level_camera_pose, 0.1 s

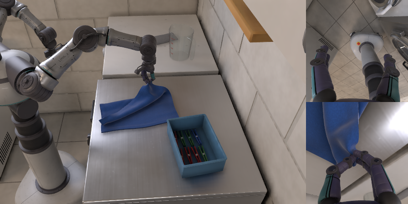R -19 713 902, -2 100 7, -78 -6 62, 0, tips 0 -6 96, 8 0 96, -8 2 97. L -483 820 1154, 0 100 0, 75 0 -66, 83, tips 0 50 96, 8 -49 97, -8 -49 97. Camera 1639, 0 68 74, 100 0 0
R495678476498600507422494562000t500500500i500500500m500500500 L379705538500600500575500434083t500500500i500500500m500500500

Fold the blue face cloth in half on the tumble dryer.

R498675470497599511433490573000t500532468i500473477m500472476
